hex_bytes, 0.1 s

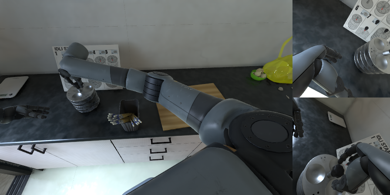R -375 460 479, 0 100 1, -88 0 48, 28, tips 17 16 124, 26 76 125, 6 44 75, -13 41 66. L -499 508 318, 81 57 15, 52 -56 -64, 96, tips 17 13 122, 29 -106 123, 6 -107 125, -18 -107 121. Camera 657, 0 77 64, 100 0 0

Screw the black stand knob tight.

80080080680B7FB693B4E800800800800800800800800800800800800800800800800800800000800800800800800800800800800800800800
